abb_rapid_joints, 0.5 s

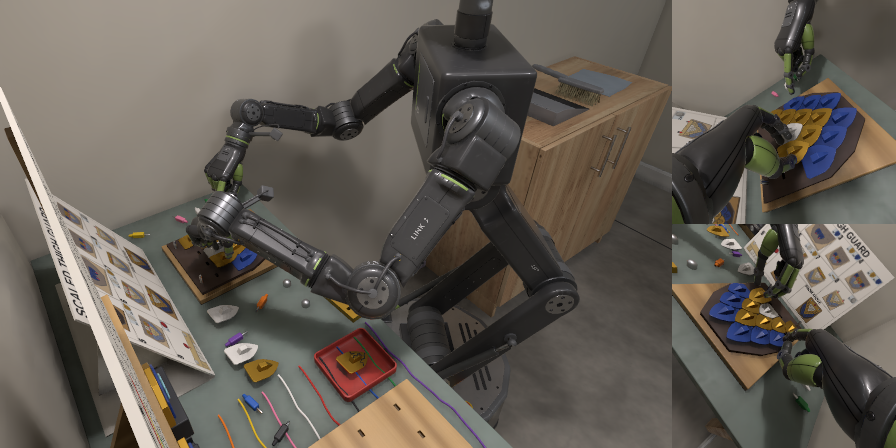R joints 41 15 -31 84 53 -74 -27, 552 -42 52, 5 9 -99, 51 85 10, 0, tips 33 78 94, 29 110 121, 5 40 64, -10 37 59, -22 38 55. L joints 38 29 -27 89 66 -76 -24, 537 150 63, -3 -14 -99, -62 78 -9, 23, tips 15 -28 124, 24 -66 126, 6 -65 125, -10 -40 66, -21 -39 60. Torso joints 406. Base. Camera 293 935 753, 0 -78 -63, -100 2 -2
T_ROB_R: MoveAbsJ [40.8,14.8,-31.4,84.1,52.8,-73.7,-27.4], vmax, fine, tool0;
T_ROB_R: g_MoveTo 0.0;
T_ROB_R: Set_thumb [33.2,77.9,94.0];
T_ROB_R: Set_index [28.9,110.0,121.4];
T_ROB_R: Set_middle [5.4,40.3,63.6];
T_ROB_R: Set_ring [-9.9,37.4,58.9];
T_ROB_R: Set_little [-21.8,37.9,54.7];
T_ROB_L: MoveAbsJ [38.3,29.4,-26.5,88.6,65.5,-75.8,-24.4], vmax, fine, tool0;
T_ROB_L: g_MoveTo 23.1;
T_ROB_L: Set_thumb [15.4,-27.6,124.4];
T_ROB_L: Set_index [23.7,-65.9,125.6];
T_ROB_L: Set_middle [6.1,-65.4,125.1];
T_ROB_L: Set_ring [-9.6,-40.0,65.8];
T_ROB_L: Set_little [-21.4,-38.9,59.6];
Set_torso [405.9];
Set_base [0.0,0.0,0.0];

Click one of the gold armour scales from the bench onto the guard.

T_ROB_R: Set_thumb [33.0,78.1,94.3];
T_ROB_R: Set_index [28.8,109.3,121.3];
T_ROB_R: Set_ring [-10.0,37.4,58.8];
T_ROB_R: Set_little [-21.6,38.0,54.8];
T_ROB_L: MoveAbsJ [37.1,30.2,-29.6,94.6,56.7,-73.9,-21.1], vmax, fine, tool0;
T_ROB_L: g_MoveTo 21.7;
T_ROB_L: Set_thumb [15.3,-28.0,124.0];
T_ROB_L: Set_index [24.0,-65.4,125.0];
T_ROB_L: Set_middle [6.1,-65.5,125.0];
T_ROB_L: Set_ring [-9.7,-39.9,65.8];
T_ROB_L: Set_little [-21.2,-38.9,59.9];
Set_base [0.1,0.0,0.0];
